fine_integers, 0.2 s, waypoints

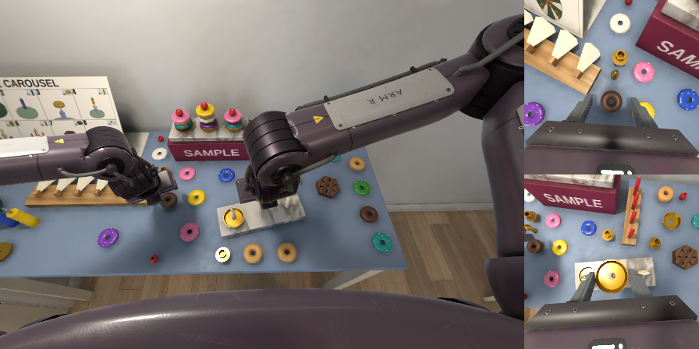R 401 -6 148, 41 9 -91, 22 -98 0, 58. L 456 277 69, 39 15 -91, 38 -93 0, 68. Base. Head -2 56. Camera 126 -1 633, 55 -2 -83, -4 -100 0
40113,-579,14760,-30017,-3337,-6604,5827,45586,27657,6870,-29385,-5800,-6437,6827,0,0,0,-364,9785

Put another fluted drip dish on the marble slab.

40023,-680,14296,-30011,-3347,-6601,5449,45600,27675,6865,-29375,-5799,-6439,6827,32,-44,1,-366,9785
